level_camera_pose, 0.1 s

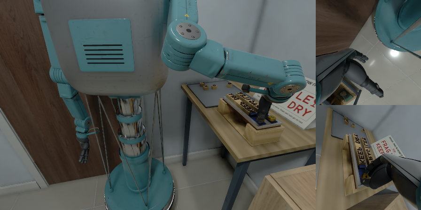R 368 364 489, -1 100 0, 54 1 84, 17, tips 16 31 124, 22 62 126, 4 63 125. L -435 726 611, -4 57 -82, 25 -79 -56, 96, tips 15 12 123, 21 -106 124, 4 -106 125. Base. Camera 1268, -1 52 85, 100 3 0
R592591372499600500554501584017t500500500i500500500m500500500 L391681403496557418525421444096t500500500i500500500m500500500 B500500500

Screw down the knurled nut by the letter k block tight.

R592591372499600500577501564002t502516495i499487496m500495498
